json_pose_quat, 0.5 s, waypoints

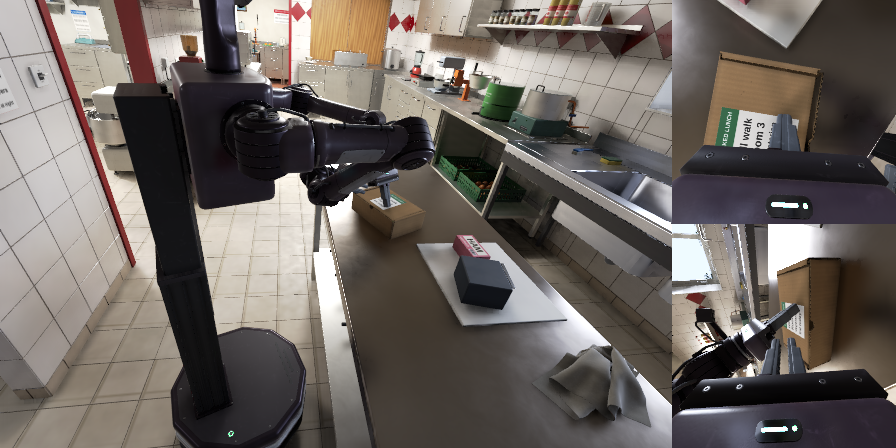R 463 12 157, 91 10 -40, -40 -4 -91, 10. L 567 -3 88, 8 -42 -90, -98 -19 0, 0. Base. Camera -72 -754 604, 42 73 -54, 89 -45 8
{"right": {"position": [0.463, 0.012, 0.157], "rotation": [0.406, -0.624, 0.560, -0.365], "gripper": 0.010}, "left": {"position": [0.567, -0.003, 0.088], "rotation": [0.138, 0.752, -0.622, 0.170], "gripper": 0.000}, "base": [0.000, 0.000, 0.000]}

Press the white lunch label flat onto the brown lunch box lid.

{"right": {"position": [0.463, 0.011, 0.156], "rotation": [0.407, -0.620, 0.563, -0.365]}, "left": {"position": [0.574, -0.002, 0.091], "rotation": [0.137, 0.753, -0.622, 0.167]}}
